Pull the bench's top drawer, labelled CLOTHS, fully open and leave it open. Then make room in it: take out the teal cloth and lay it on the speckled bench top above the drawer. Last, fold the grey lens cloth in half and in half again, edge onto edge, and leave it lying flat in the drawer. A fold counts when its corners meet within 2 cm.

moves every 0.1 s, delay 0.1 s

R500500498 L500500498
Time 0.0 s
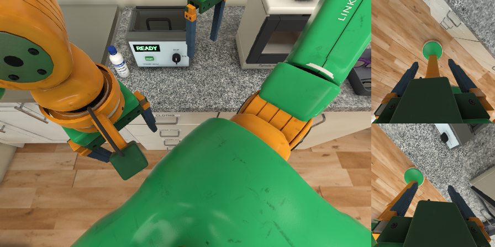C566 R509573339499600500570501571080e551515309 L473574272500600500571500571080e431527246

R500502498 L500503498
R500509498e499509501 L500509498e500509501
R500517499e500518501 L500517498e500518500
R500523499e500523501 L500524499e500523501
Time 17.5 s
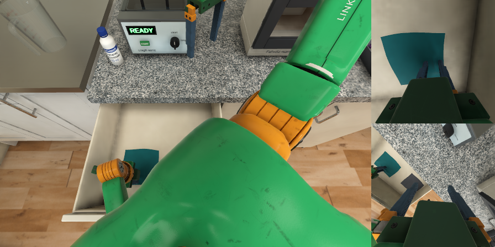C566 R509573339499600500571501571080e550515310 L449663263500600501498501400026e466601214

hold
L499508500501500499504
L499508500501500499504
L499508500501500500504
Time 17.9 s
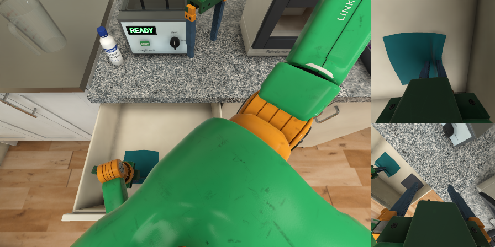C566 R509573339499600500571501571080e550515310 L449663263500600501498501400018e466601214

L499508500501500500504
L499508500501500500504
L499508500500500500504
L499508500500500500504
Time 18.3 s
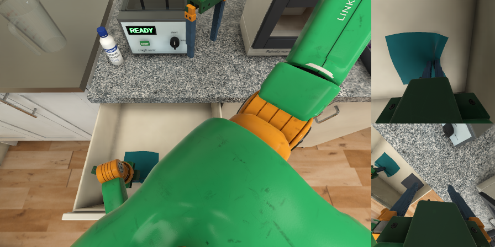C566 R509573339499600500571501571080e550515310 L449663263500600501498501400006e466601214

L499508500501500500504
L499508500501500500504
L499508500500500500504
hold
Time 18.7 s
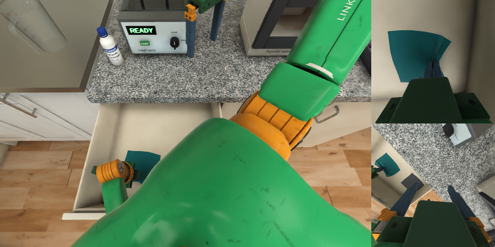C566 R509573339499600500571501571080e550515310 L449663263500600501498501400002e465601214

hold
hold
hold
Le495501497
Le481501493
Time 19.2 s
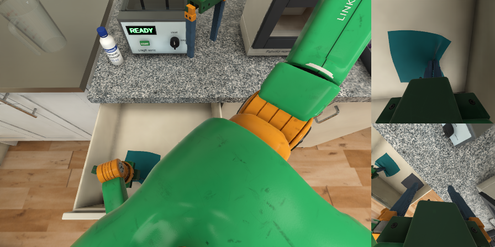C566 R509573339499600500571501571080e550515310 L449663263499600501498501400002e465601214

Le470500491
Le465498492
L499509499e465495495
Le466493498
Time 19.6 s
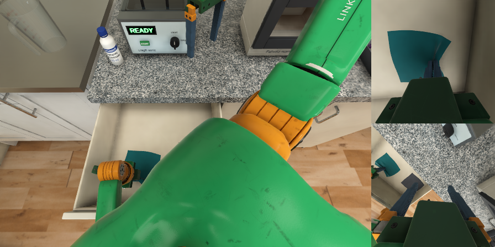C566 R509573339499600500571501571080e550516310 L449663263499600501498501400002e451601212

Le467490501
L499509498e468488504
Le471486506
Le474485509
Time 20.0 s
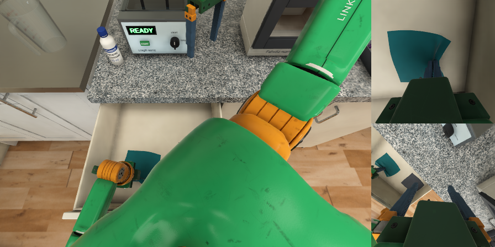C566 R509573339499600500571501571080e550516310 L449663263499600502498502400002e437595213

Le476483512
Le479483514
L499509497e481482516
Le484481518
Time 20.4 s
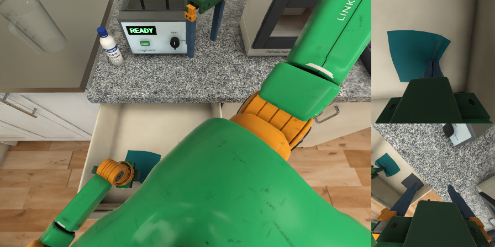C566 R509573339499600500571501571080e550515310 L449663263499600502497502400002e427587219

L498505497e487481517
L498493497e490484509
L498477499
L500464502501499500500
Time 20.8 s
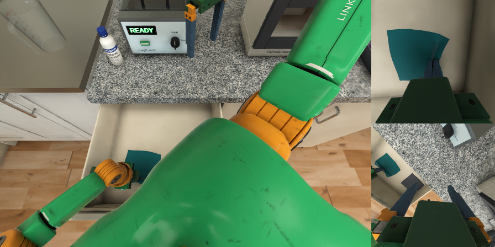C566 R509573339500600499570501571080e551515309 L449658263500600502498502400002e422580222

L501458506502499500500
L501454513503500500500
L501452518504500500500
L500450521505500500500
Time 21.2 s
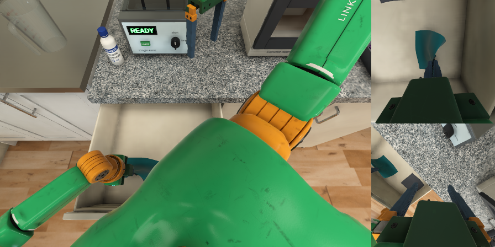C566 R509573339499600500571501571080e551516310 L449639268500600507498507400002e417572224

L501451521505501500500
L504452522505501500500
L508452524507500500500
L513454528511500498500
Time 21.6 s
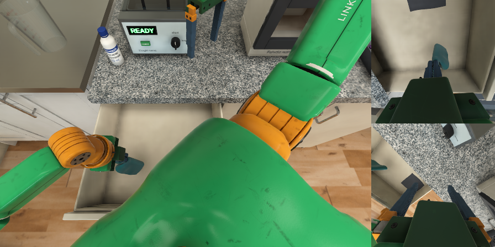C566 R509573339499600500571501571080e551515309 L451617278500599515498515401002e417563231

L517456531514501496500
L519458532515501495500
L521458533515501496500
L523458534515501496500
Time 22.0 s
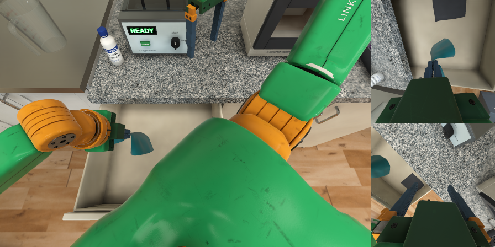C566 R509573339499600500571501571080e551515309 L458601290505595532499532405002e418558236

L523459534515501496500
L522460535516501495500
L520464538516501496500
L516471542516501497500
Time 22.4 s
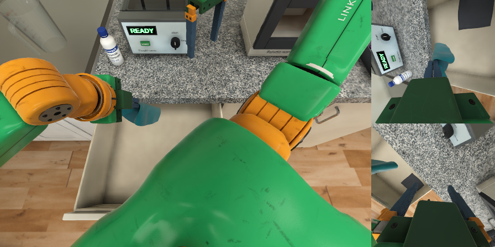C566 R509573339500600500571501571080e551515309 L468582308511584552500553415002e425550246

L512477547516501498500
L506486550516501499500
L503493551516501500500
L500496549516500500500
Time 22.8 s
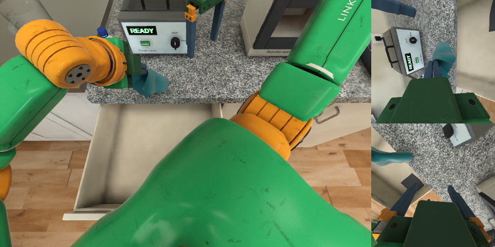C566 R509573339500600500571501571080e551515309 L472576329514572568500569427002e432550251

L500497548515500500500
L500497549515500500500
L500500545514500500500
L500509532510500501500
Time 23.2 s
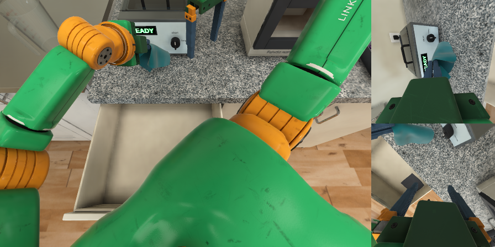C566 R509573339500600500571500571080e551515309 L472575348514559579501580440002e439551255

L499517515
L499523496499499500500
L500526482494499500500
L501527475490500500500
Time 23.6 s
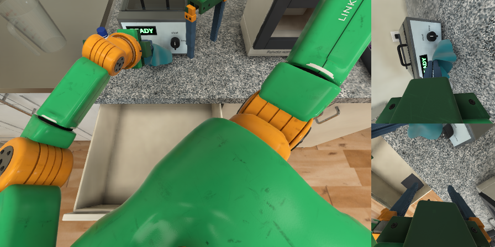C566 R509573339499600500571501571080e551515309 L471585352513558581501581442002e443557256

L501527474489501500500
L501529476488501500500
L500529478488500500500
L501528478489500500500
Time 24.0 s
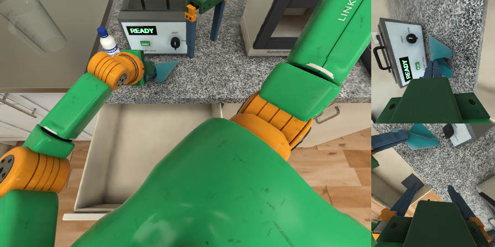C566 R509573339499600499571501571080e551515309 L472597343514570570501571429002e440561254

L501525478489500500500e499503499
L500524479489500500500e499501499
L500520482491500500500
L500511489495500500500
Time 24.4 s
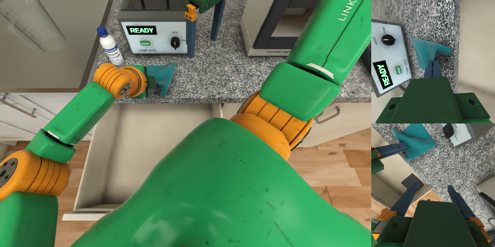C566 R509573339499600500571501571080e551515309 L472607335514579560501560420002e439562253

hold
hold
L500499498
hold
L500500498500500500520
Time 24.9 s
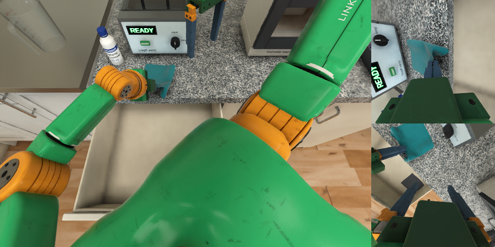C566 R509573339499600500571501571080e551515309 L472608334514580558501559419002e439562253

hold
hold
hold
hold
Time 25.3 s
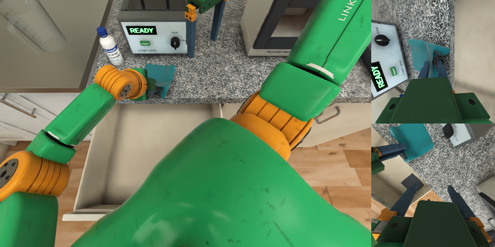C567 R509573339499600499571501571080e551515309 L472608334513580559501559419020e439562253

hold
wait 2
L500490487499500500510
L500480476498500500500
L500485468493501498500
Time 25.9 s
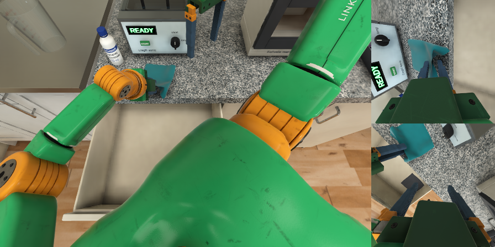C567 R509573339499600499571501571080e551515308 L472605331513580558501559419030e435561251

L501498462487502497500
L502506458484502496500
L503511456482502496500
L505518456482502496500
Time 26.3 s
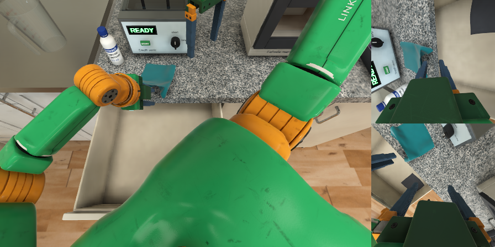C566 R509573339499600499571501571080e551515309 L472604315518588543501544410030e430560248

L508524456482502496500
L513532461485502496500
L517539468488502497500
L519542473491502498500
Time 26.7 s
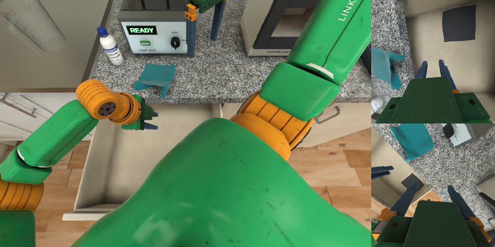C566 R509573339499600499571501571080e551515309 L477616299524594522501522403030e430567246

L520543475492501498500
L520543476492501498500
L519542477492501498500
L519542477493501498500
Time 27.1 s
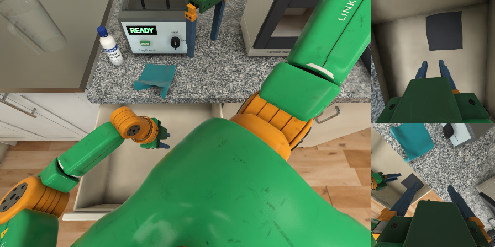C566 R509573339499600500571501571080e551515309 L485636289527596509499510400030e436577244

L518539479494501498500
L511524486496500499500
L503507494499500500500
hold
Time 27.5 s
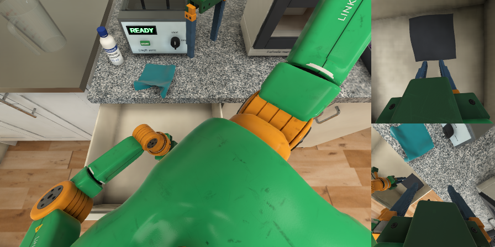C566 R509573339499600500571501571080e550515309 L491649282529596501499502400030e441582242

hold
hold
hold
L505512499499500500500
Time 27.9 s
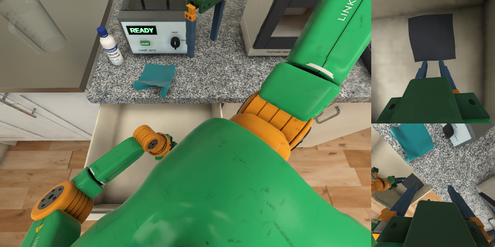C566 R509573339499600500571501571080e551515309 L491649282529596502499502400030e441582242

L510524498
L510526497499501500500
L507523497
L503518498500500500500
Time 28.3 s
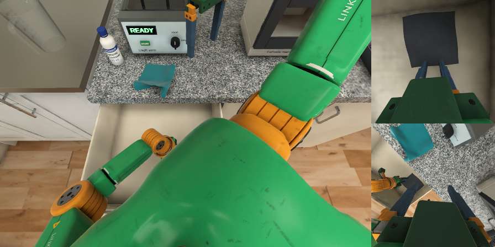C566 R509573339499600500571501571080e550515309 L495658282529596499498500400030e447585243

L501514499
L500507499
hold
hold
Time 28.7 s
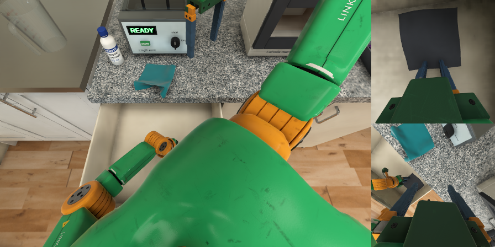C566 R509573339499600500571501571080e550515310 L495662283530596500498501400030e450586244

L487505498500499503500
L474505498500499506500
L466505498500500507500
L466505498499500507500
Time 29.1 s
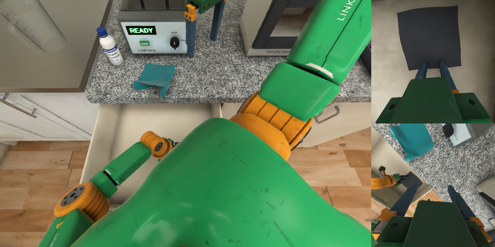C566 R509573339499600500571501571080e550515310 L486662282524597500498501400030e445585242

L466505497499499507500
L466505497500499508500
L466505497500499508500e489494500
L467504497499499507500
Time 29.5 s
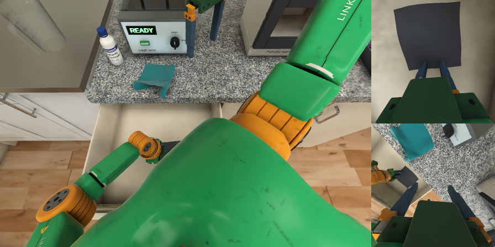C566 R509573339499600500570501571080e550515310 L473662282514599501499501400030e440583241

L467504498499499507500
L466504498500499508500
L467504497500499508500
L470503497499500507500
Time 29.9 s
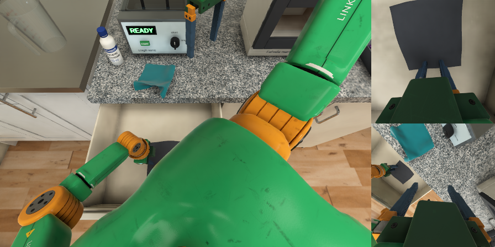C566 R509573339499600500571501571080e550515310 L460663282504600501500501400030e435581240

L480503497
hold
L497503498500499501500
hold
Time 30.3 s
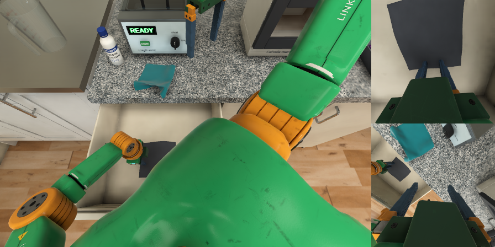C566 R509573339499600500571501571080e550515310 L455663282501600501500501400030e434581240

L499503498
hold
R500500499
R503501499500501501500
R507503499499503502500
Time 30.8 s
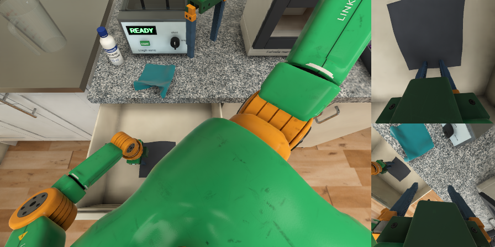C566 R510573339499600500571501570080e551516310 L455663282501600501501501400030e434581240

R510505498498505502500
R511508497498505503500e513508497
R511511496498505504500e515510496
R510515494496505504500
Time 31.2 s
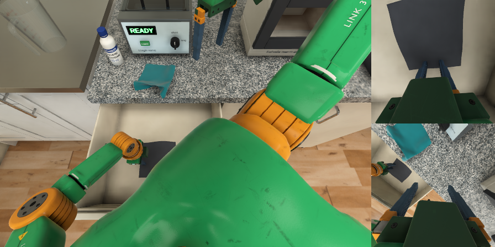C566 R514577339493600497576507565080e557520308 L455663282501600501501501400030e434581240

R507518490495504505500
R502521487494503506500
R496523484493501507500e512527502
R488524481492498507500e508531505
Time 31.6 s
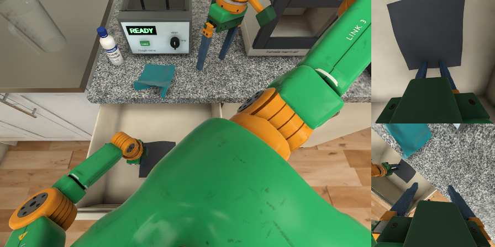C566 R515586334483598488577521560080e564530308 L455663282501600501501501400030e434581240

R480523478492494507500e503532508
R474521475493491507500e498530510
R469518472495488507500e492528513
R466515470496485506500e486526514
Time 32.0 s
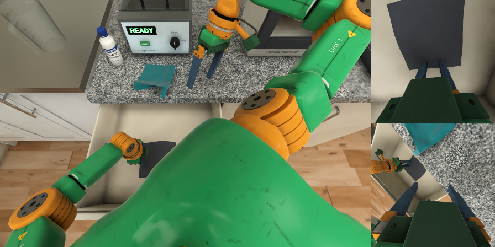C566 R505595324475594476566535567080e563543312 L455662282500600501501501400030e434580240

R465510471498482505500e481523517
R467507471500481503500e477518517
R471504473503480502500e475508516
R476502476506480501500e475496515
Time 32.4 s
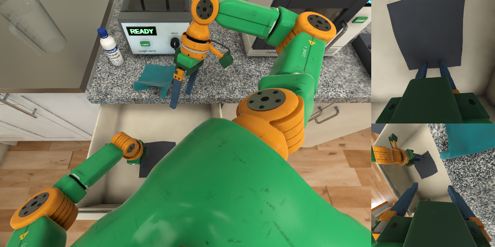C566 R491599312480593470543536583080e552552320 L455663282500600501501501400030e434581240

R482501480508480499500e476489513
R488501484509481498500e476487510 Le502500501
R492501489510483498500e479485507 Le501500501
R496500494511486497500e482485505
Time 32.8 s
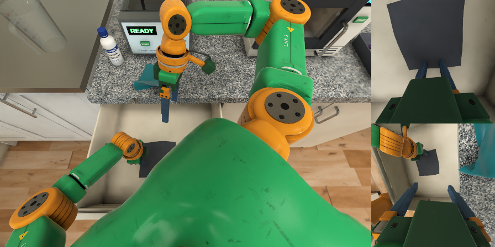C566 R486600305490597480518522596080e541546324 L455663282500600501501501400030e434580240

R499499498511488496500e483484503
R500500500510490496500e487484502
R501500502509492497500e489486500
R501499503507494498500
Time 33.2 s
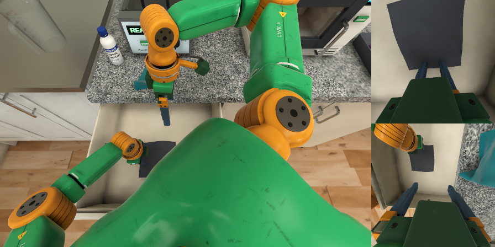C566 R486600306498600495504505600080e535539325 L455663282500600501501501400030e434580240

R502499502505496498500e494492499
R501500501503498498500
hold
hold
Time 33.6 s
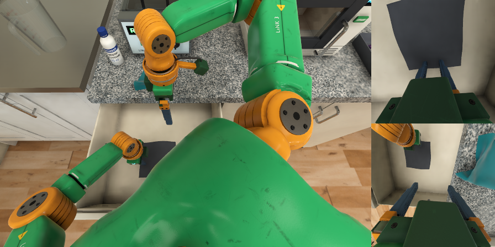C566 R486599307500600500500500600080e533537325 L455663282500600501501501400030e434580240

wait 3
R499499498
hold
R500500498
hold
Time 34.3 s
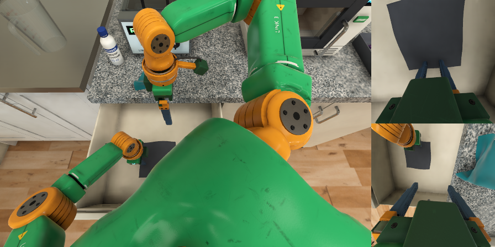C566 R486599306500600500500500600080e533537325 L455663282500600501501501400030e434580240

hold
R497519490500500500460
R495538481500499500460
R495544477500499500464
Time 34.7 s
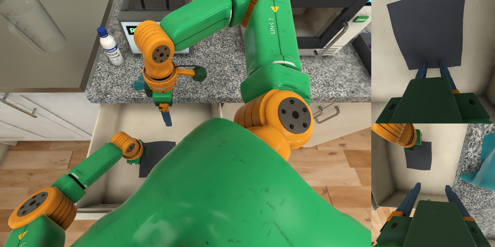C566 R485607303500600500500500600044e529540326 L455663282500600501501501400030e434580240

R495544476
R496544475e473521499
R498543476
R500544477
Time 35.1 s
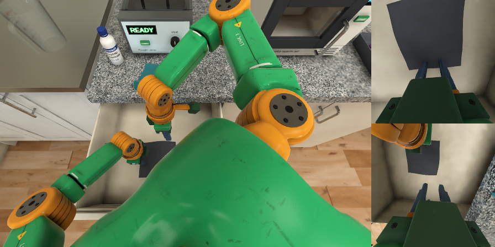C566 R483626293500600500500500600030e517549326 L455662282500600501501501400030e434580240

R501544477
R503544476500499500500
R503541477
R502524486
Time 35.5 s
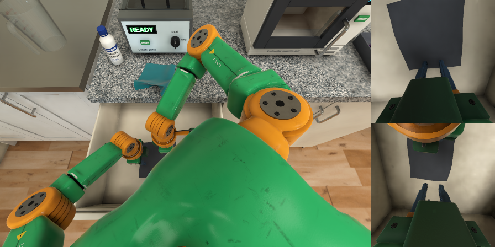C566 R483645283501600500499500600030e509564321 L455662282500600501501501400030e434580240

R501508494
hold
hold
R499515499
